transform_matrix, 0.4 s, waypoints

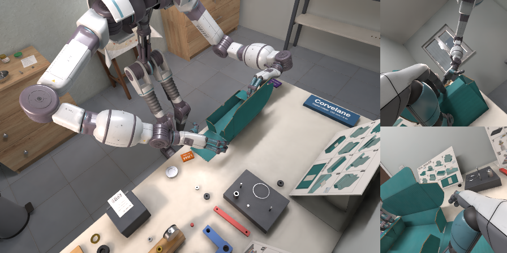R 604 -192 64, 2 87 -49, 100 -2 0, 119, tips 22 -38 135, 30 154 135, 6 156 134. L 632 122 76, 8 -69 -72, 12 73 -68, 54, tips 21 -21 153, 30 -95 155, 5 -96 155. Base. Camera 1032 -675 907, -49 41 -77, 73 67 -10
right matrix: 0.008 1.000 0.019 0.604 0.490 -0.020 0.872 -0.192 0.872 0.003 -0.490 0.064; gripper: 0.119; thumb: 0.022 -0.038 0.135; index: 0.030 0.154 0.135; middle: 0.006 0.156 0.134
left matrix: -0.989 0.119 0.082 0.632 0.031 0.728 -0.685 0.122 -0.141 -0.675 -0.724 0.076; gripper: 0.054; thumb: 0.021 -0.021 0.153; index: 0.030 -0.095 0.155; middle: 0.005 -0.096 0.155
base: 0.000 0.000 0.000

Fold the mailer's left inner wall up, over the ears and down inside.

right matrix: 0.008 1.000 0.018 0.605 0.458 -0.020 0.889 -0.149 0.889 0.001 -0.458 0.042; thumb: 0.022 -0.041 0.134; index: 0.030 0.155 0.135; middle: 0.006 0.157 0.135
left matrix: -0.989 0.120 0.082 0.632 0.032 0.729 -0.684 0.122 -0.142 -0.674 -0.725 0.075; index: 0.030 -0.094 0.155
